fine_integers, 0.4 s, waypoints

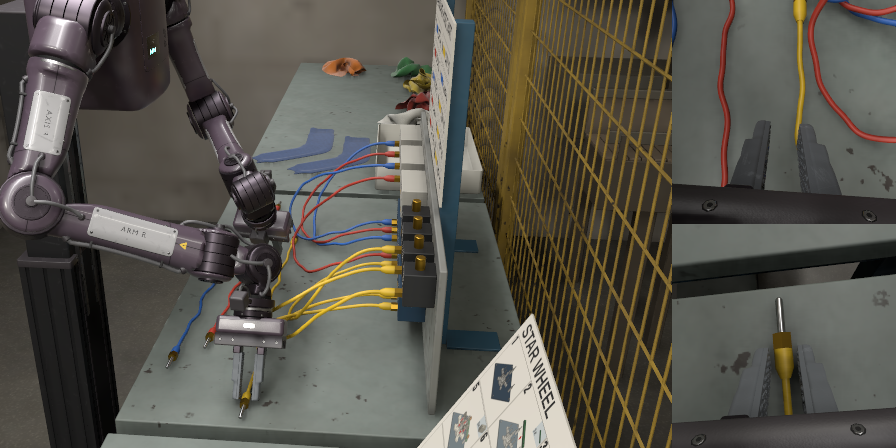R 358 -418 16, -2 -55 -84, -100 4 0, 20. L 340 20 58, 9 54 -84, 99 -16 0, 20. Base. Camera 545 -1401 771, -4 91 -42, 100 6 2
35785,-41767,1550,18513,-19263,5511,1996,34037,1992,5756,-20549,-17511,-6115,2034,0,0,0

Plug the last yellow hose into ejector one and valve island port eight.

35733,-41864,1255,18542,-19253,5480,0,34066,1959,5758,-20540,-17504,-6124,2034,-6,-6,-2
